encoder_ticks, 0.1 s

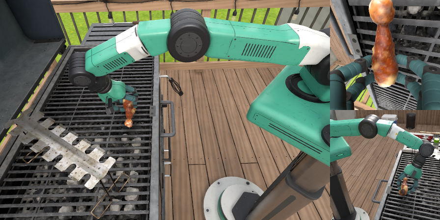R joints -44 75 41 -20 86 1, 543 345 140, 0 -49 -87, 67 65 -37, 34, tips 18 -25 146, 18 25 146, -18 25 146, -18 -25 146. Torso joints 905. Camera 52 640 686, 48 -49 -73, -72 -69 -1
1548,2901,2511,1816,3026,2063,34,18,-25,146,18,25,146,-18,25,146,-18,-25,146,905

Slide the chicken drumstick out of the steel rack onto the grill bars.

1549,2931,2480,1799,3034,2060,19,18,-18,144,18,14,143,-18,14,143,-18,-14,143,905
